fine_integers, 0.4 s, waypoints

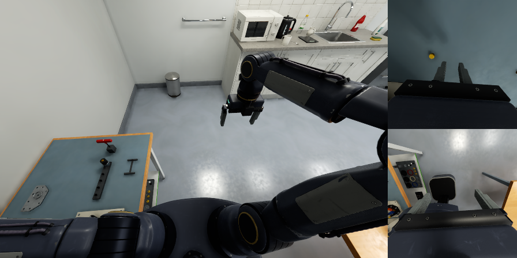R 394 -206 370, 0 0 -100, 0 -100 0, 110. L -78 746 71, -1 0 -100, 100 2 -1, 30. Base. Camera 47 -4 774, 62 -5 -78, -8 -100 0
39379,-20633,37038,-31415,18,30,11000,-7796,74579,7071,-21985,-22331,203,2972,0,0,0

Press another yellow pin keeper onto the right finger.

39343,-20599,37063,-31420,15,29,11000,-14295,74604,4453,-23314,-21038,-2,2972,4,5,-2
